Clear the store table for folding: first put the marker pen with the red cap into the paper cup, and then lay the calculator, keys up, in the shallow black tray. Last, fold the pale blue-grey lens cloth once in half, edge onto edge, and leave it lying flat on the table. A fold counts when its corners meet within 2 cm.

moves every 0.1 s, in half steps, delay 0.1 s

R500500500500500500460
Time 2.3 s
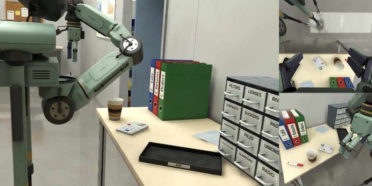C511 R426535585500600500470500595120e494518544

R501502506500504500460
R505506513500510500460
R512512528500522500460
R519520543500534500460
R526526557500544500460
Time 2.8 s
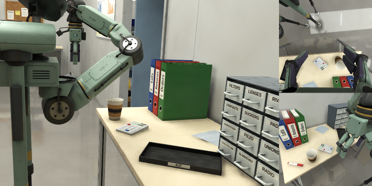C511 R428537590500600500481500598095e494518544

R529532569500552500460
R532534576502558501460e497506515
R534536577503560500468e502526536
R536538577501558498500e499522533
R537540580501560498500e499526536
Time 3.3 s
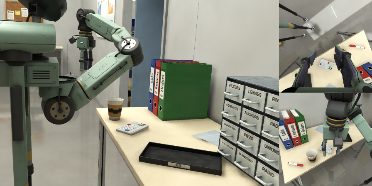C511 R438548611500600499538501593044e493520549

R535540579503560500500e498530538
R535542579503560500500e495520531
R538542575503560500500
R539544576503560500500
R539548576503560500500
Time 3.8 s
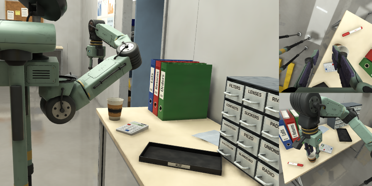C511 R448559632500600499582501558040e491525558

R541550578501562498500
R539548576500558500500
R543552579503558500500
R544554577503556500500
R547558579503554500500
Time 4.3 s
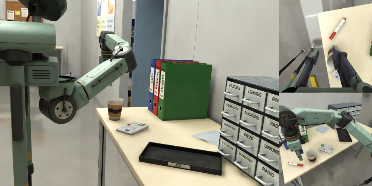C511 R460573653499600499600501505040e485531569

R547560582503548500500
R547562582501544498500
R546560577501540498500
R539552566503532500500
R529538549504524498500
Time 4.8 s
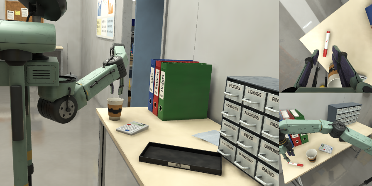C511 R473589674499600499594501466040e471544585

R519526535502516497500
R511514520
R503506510501502498500
hold
hold
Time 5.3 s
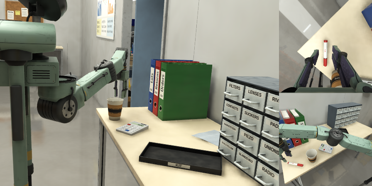C511 R476593679500600500591500458040e463549591

R500502500
R500518500
R499536502
R499558502
R500572503
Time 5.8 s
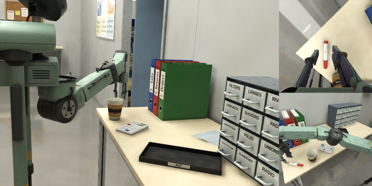C511 R476600679500600500591500459040e467551590

R500566500
R500552500
R500534500
R500524500
R500512500
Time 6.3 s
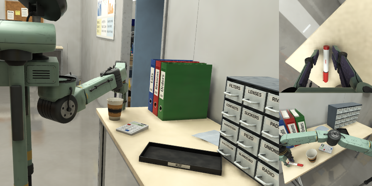C511 R476613679500600500591500459040e471556589

hold
R500502500500500500460
hold
hold
hold
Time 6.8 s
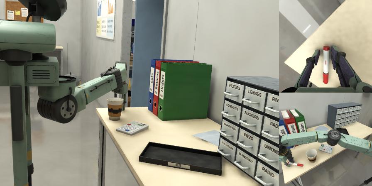C511 R476613679500600500591500458027e472557589

hold
hold
hold
hold
hold
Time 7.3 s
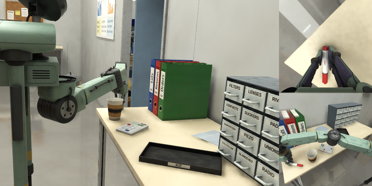C511 R476613679500600500591500459016e472557589

hold
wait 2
R501492498
R499480494
R497458490
R496440488
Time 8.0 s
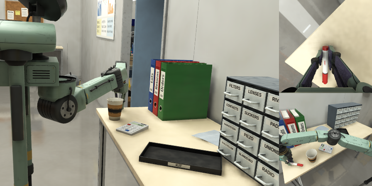C511 R476611678500600500591500459016e473554588

R496426485
R495418479
R496410475504500498500e515442471
R495412472511500495500e530436457
R498416464520502492500e555440431
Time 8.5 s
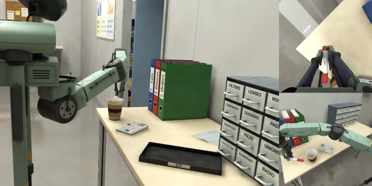C511 R475589673502600503591499458016e477540580

R499416456528502488500e576454412
R500422448536502484500e584476405
R501426447544504479500e583496402
R500434444548504477500e577516407
R500440441548504477500e569536419
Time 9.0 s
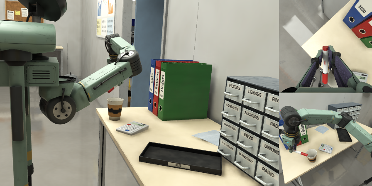C511 R474567660518592536590499456015e499534555

R500450441549504476500e560542425
R500462441549504476500e547526423
R498474440549504476500
R498482440547504474500
R498490447543504477500
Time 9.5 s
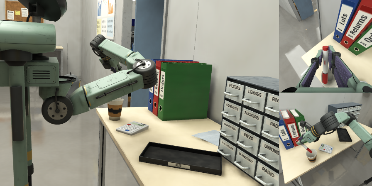C511 R474555643539558572588500452016e511541532

R497496456535504481500
R497500469525502486500
R498500479517502490500
R500500490
R500500497501500498500
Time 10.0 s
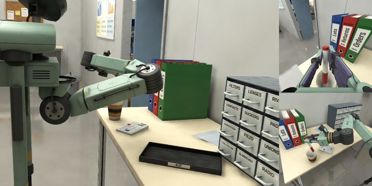C511 R473554633547531582587500450016e513543525

R500500500
R500500500500500500500
R502502501
R502512501
R503526502
R503546502
